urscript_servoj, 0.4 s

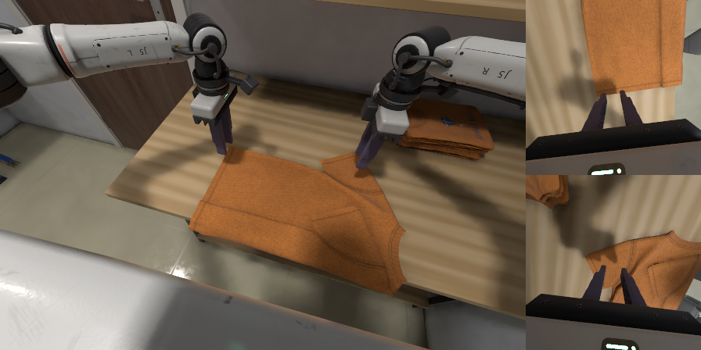R joints 95 21 -106 70 -80 78 -45, 556 -134 856, -1 0 -100, -100 -3 1, 35. L joints 89 40 -95 88 -91 84 -45, 513 216 856, -1 0 -100, -100 5 1, 32. Torso joints 331. Base. Head 14 54. Camera 140 18 1290, 56 14 -81, 25 -97 0
servoj([1.6507, 0.3736, -1.8513, 1.2269, -1.4049, 1.3689, -0.7807]) # right
rq_move(184) # right
servoj([1.5450, 0.6965, -1.6622, 1.5360, -1.5836, 1.4681, -0.7776]) # left
rq_move(192) # left
set_torso([0.331])
set_base([0.000, 0.000, 0.0000])
set_head([0.2500, 0.9508])

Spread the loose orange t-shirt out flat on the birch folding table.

servoj([1.5571, 0.2370, -1.8509, 0.9407, -1.4100, 1.3371, -0.8548]) # right
servoj([1.4814, 0.6326, -1.6780, 1.4041, -1.6184, 1.4031, -0.8394]) # left
set_head([0.2476, 0.9502])
